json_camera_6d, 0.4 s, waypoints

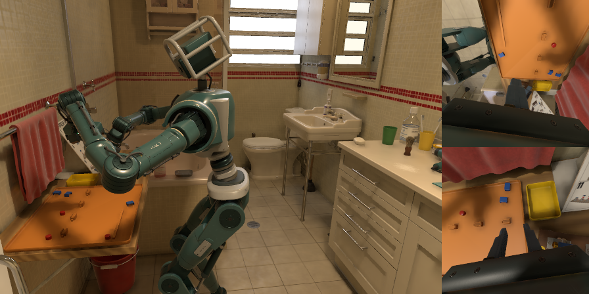R -522 84 1304, -52 84 13, -25 -29 92, 34. L -437 21 1049, 3 75 66, -99 -5 11, 0. Base. Camera 590, 2 -95 -30
{"right": {"position": [-0.522, 0.084, 1.304], "rotation": [-0.813, -0.453, -0.365, -0.251, -0.294, 0.922], "gripper": 0.034}, "left": {"position": [-0.437, 0.021, 1.049], "rotation": [-0.112, 0.658, -0.744, -0.993, -0.048, 0.106], "gripper": 0.000}, "base": [0.000, 0.000, 0.000]}

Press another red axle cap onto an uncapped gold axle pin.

{"right": {"position": [-0.548, 0.135, 1.200], "rotation": [-0.547, -0.567, -0.616, -0.596, -0.253, 0.762], "gripper": 0.034}, "left": {"position": [-0.437, 0.021, 1.049], "rotation": [-0.112, 0.659, -0.744, -0.993, -0.048, 0.106], "gripper": 0.000}, "base": [0.000, 0.000, 0.000]}
